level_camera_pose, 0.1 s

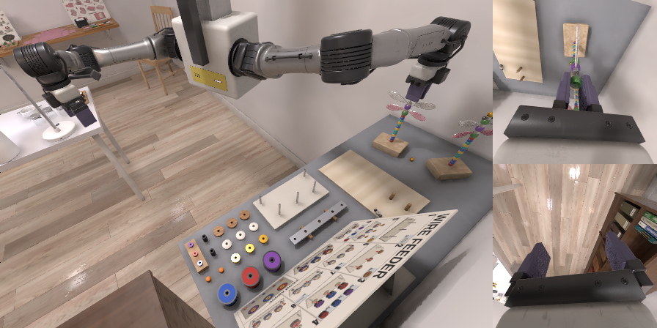R -557 363 601, 0 100 0, 79 0 -61, 94. L 492 421 648, 0 100 0, 84 0 55, 17. Base. Camera 1450, -7 72 69, 100 10 0
R361591400500600500579500439094 L623605412500600500584500555017 B500500500

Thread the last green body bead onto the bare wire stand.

L623606412500600500584500555014
